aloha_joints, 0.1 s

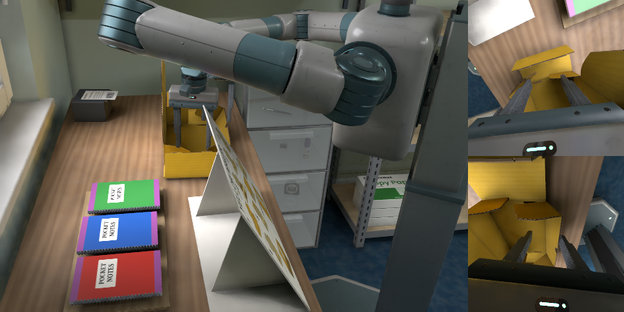R joints 75 42 -80 107 -85 78 -52, 546 -124 857, -14 35 -93, -91 -41 -1, 69. L joints 105 20 -119 114 -87 64 23, 520 62 859, 2 1 -100, 92 40 2, 73. Torso joints 659. Base. Camera -84 1063 1492, 37 -78 -50, -90 -44 3
[1.841, 0.357, -2.072, 1.986, -1.516, 1.109, 0.400, 0.57, 1.302, 0.728, -1.398, 1.859, -1.476, 1.364, -0.907, 0.54, 0.659, 0.000, 0.000, 0.000]

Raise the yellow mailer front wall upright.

[1.827, 0.360, -2.074, 1.974, -1.506, 1.103, 0.377, 0.58, 1.346, 0.753, -1.340, 1.812, -1.390, 1.427, -1.166, 0.62, 0.658, 0.000, 0.000, 0.000]
